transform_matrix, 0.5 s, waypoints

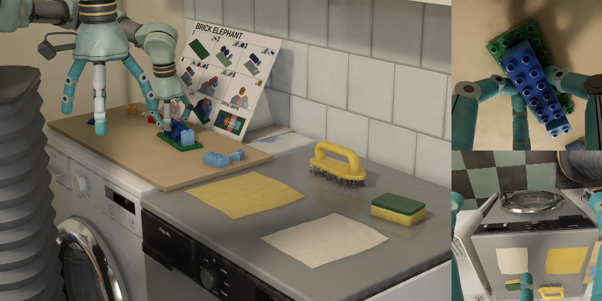R 399 -378 318, 0 0 -100, 0 100 0, 142, tips 0 -82 147, 71 41 147, -71 41 147. L 473 360 52, 6 7 -100, 88 47 9, 22, tips 0 29 146, 8 -13 140, -4 -13 139. Base. Camera 554 -1562 664, 3 94 -34, 100 -4 -3
right matrix: -1.000 0.001 0.000 0.399 0.001 1.000 0.002 -0.378 0.000 0.002 -1.000 0.318; gripper: 0.142; thumb: 0.000 -0.082 0.147; index: 0.071 0.041 0.147; middle: -0.071 0.041 0.147
left matrix: -0.472 0.879 0.065 0.473 0.881 0.468 0.068 0.360 0.029 0.089 -0.996 0.052; gripper: 0.022; thumb: 0.000 0.029 0.146; index: 0.008 -0.013 0.140; middle: -0.004 -0.013 0.139
base: 0.000 0.000 0.000

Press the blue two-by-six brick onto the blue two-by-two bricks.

right matrix: -1.000 0.001 -0.001 0.401 0.001 1.000 0.002 -0.376 0.001 0.002 -1.000 0.318
left matrix: -0.466 0.883 0.053 0.471 0.884 0.463 0.065 0.361 0.033 0.077 -0.997 0.063; gripper: 0.034; thumb: 0.000 0.037 0.146; index: 0.017 -0.017 0.142; middle: -0.013 -0.017 0.141
